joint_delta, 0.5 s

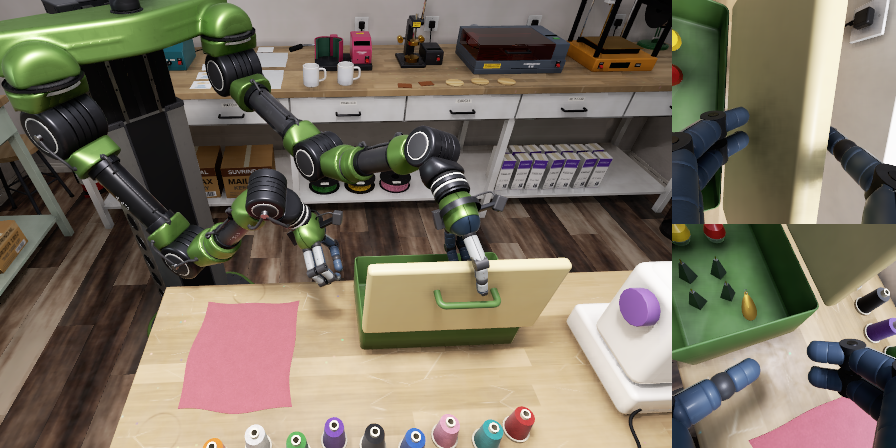R joints -19 35 106 29 -111 82, 665 7 142, 66 3 -75, 42 -85 33, 35, tips 0 -27 130, 12 25 130, -12 26 130. L joints -5 67 56 30 -59 139, 908 86 257, 50 -14 -85, 63 -62 47, 60, tips 0 39 146, 12 -38 147, -12 -38 147. Torso joints 516. Camera 1045 -420 775, -51 57 -65, 74 67 0

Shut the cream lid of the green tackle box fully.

R537509496520503471517t500490506i500511506m500511506 L527446634504414515499t500500499i500500500m500500500
